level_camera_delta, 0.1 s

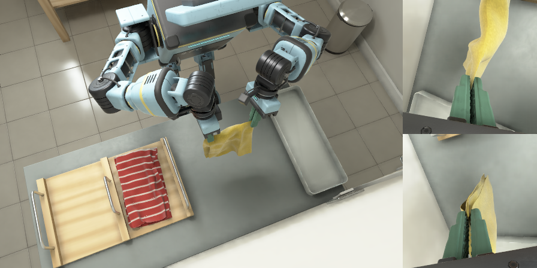R 60 875 320, 18 95 -26, -31 31 90, 5. L 197 871 369, -9 93 -37, -41 30 86, 3. Base. Camera 1205, 4 94 35, 100 -4 0

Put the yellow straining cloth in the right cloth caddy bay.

R500500500500500500502 L500500500500500500501 B499479500
